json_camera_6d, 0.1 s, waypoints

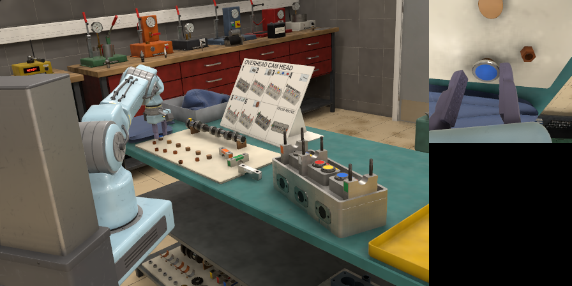R -222 -30 1732, 9 94 32, -53 31 -78, 40. Base. Camera 535, -9 -94 -32
{"arm": {"position": [-0.222, -0.030, 1.732], "rotation": [0.840, 0.096, -0.534, -0.535, 0.314, -0.785], "gripper": 0.040}, "base": [0.000, 0.000, 0.000]}

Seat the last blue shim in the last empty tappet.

{"arm": {"position": [-0.222, -0.031, 1.732], "rotation": [0.840, 0.096, -0.534, -0.535, 0.314, -0.785], "gripper": 0.001}, "base": [0.000, 0.000, 0.000]}
